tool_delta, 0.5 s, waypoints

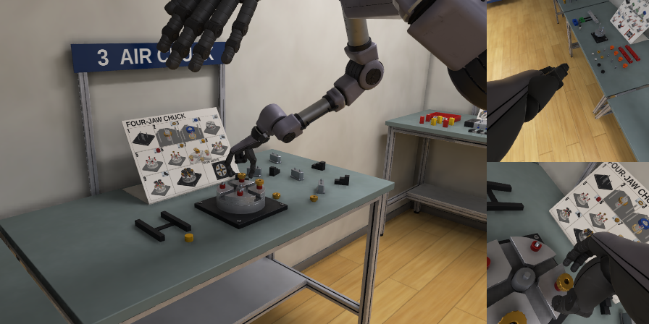R -4 457 1328, 0 100 -1, -95 1 33, 52, tips 15 14 124, 24 81 125, 5 80 125, -11 41 64, -27 38 57. L -19 8 561, -6 87 50, 64 -35 69, 29, tips 55 -104 74, 30 -143 97, 5 -154 102, -20 -144 98, -44 -119 89. Base. Camera 1410, 0 30 95, 100 -1 0

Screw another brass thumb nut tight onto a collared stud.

R497497484500500495498t500501501i500498500m500500501r500500501l500499502 L500500500500500500499t500500500i500500501m500500500r500500500l499498497 B500500500
